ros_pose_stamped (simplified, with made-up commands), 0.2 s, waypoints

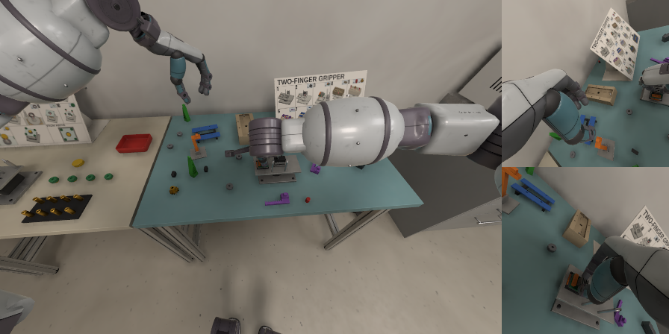R 632 42 85, 9 -16 -98, 98 19 6, 3, tips 22 41 152, 24 74 154, 9 56 79. L 677 280 299, -1 0 -100, -90 43 1, 50, tips 21 -22 153, 30 -93 154, 6 -93 154. Base. Head 11 51. Camera 203 14 560, 62 12 -77, 18 -98 0
right_pose: {position: {x: 0.6321, y: 0.0420, z: 0.0845}, orientation: {x: 0.636, y: 0.766, z: -0.031, w: 0.086}}
right_gripper: {position: 0.0035}
right_thumb: {thumb_x: 0.0216, thumb_y: 0.0412, thumb_z: 0.1524}
right_index: {index_x: 0.0240, index_y: 0.0740, index_z: 0.1543}
right_middle: {middle_x: 0.0088, middle_y: 0.0561, middle_z: 0.0787}
left_pose: {position: {x: 0.6775, y: 0.2802, z: 0.2989}, orientation: {x: 0.532, y: -0.847, z: -0.003, w: 0.002}}
left_gripper: {position: 0.0503}
left_thumb: {thumb_x: 0.0210, thumb_y: -0.0225, thumb_z: 0.1528}
left_index: {index_x: 0.0297, index_y: -0.0930, index_z: 0.1545}
left_middle: {middle_x: 0.0060, middle_y: -0.0934, middle_z: 0.1542}
base: {forward: 0.0000, left: 0.0000, turn_left: 0.000}
head: {pan: 0.185, tilt: 0.885}

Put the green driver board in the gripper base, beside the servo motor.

right_pose: {position: {x: 0.6341, y: 0.0424, z: 0.0785}, orientation: {x: 0.637, y: 0.766, z: -0.031, w: 0.086}}
right_gripper: {position: 0.0000}
right_thumb: {thumb_x: 0.0234, thumb_y: 0.0535, thumb_z: 0.1487}
right_index: {index_x: 0.0259, index_y: 0.0620, index_z: 0.1504}
right_middle: {middle_x: 0.0088, middle_y: 0.0563, middle_z: 0.0788}
left_pose: {position: {x: 0.6776, y: 0.2805, z: 0.2987}, orientation: {x: 0.532, y: -0.847, z: -0.003, w: 0.002}}
left_gripper: {position: 0.0504}
left_thumb: {thumb_x: 0.0211, thumb_y: -0.0225, thumb_z: 0.1528}
left_index: {index_x: 0.0297, index_y: -0.0928, index_z: 0.1544}
left_middle: {middle_x: 0.0060, middle_y: -0.0935, middle_z: 0.1540}
base: {forward: 0.0000, left: 0.0001, turn_left: 0.000}
